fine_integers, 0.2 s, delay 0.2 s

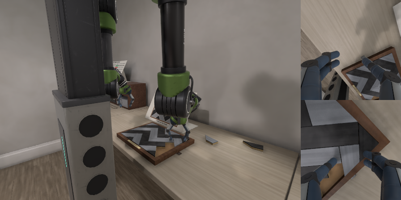R 370 -14 846, 2 -1 -100, 72 -69 2, 62, tips 0 -42 146, 12 37 146, -12 38 147. L 282 428 969, -3 2 -100, 82 -56 -3, 52, tips 0 35 145, 12 -34 146, -12 -34 146. Base. Camera -217 -501 1235, 61 76 -21, 78 -62 -1
36980,-1441,84640,28715,12272,168,6180,0,-4176,14561,1152,3667,14610,-1151,3760,14661,28156,42755,96919,-27539,-14525,305,5204,0,3505,14505,1151,-3436,14623,-1152,-3383,14631,0,0,0

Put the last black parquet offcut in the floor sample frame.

37956,-2340,86029,29025,11207,198,6015,0,-3976,14561,1152,3693,14613,-1152,3856,14662,28156,42751,96919,-27537,-14525,300,5224,0,3450,14511,1152,-3402,14631,-1152,-3353,14638,0,-5,-2
